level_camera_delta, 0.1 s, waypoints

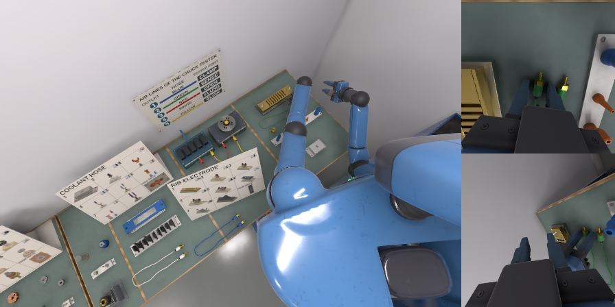R 460 978 705, -34 57 75, 0 79 -61, 32. L 343 1142 692, 8 100 4, 41 1 -91, 32. Base. Camera 1157, -4 94 33, 100 5 0

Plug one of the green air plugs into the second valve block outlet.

R500499501500500499500 L500500500499500500468 B500500500
